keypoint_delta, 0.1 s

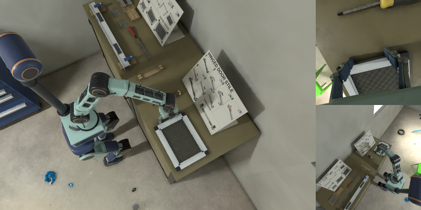R 49 1337 438, 1 100 0, 88 -1 48, 96. Base. Camera 1355, -1 93 37, 100 1 0

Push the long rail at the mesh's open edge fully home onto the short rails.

R498492502501500499501500499 B500500500
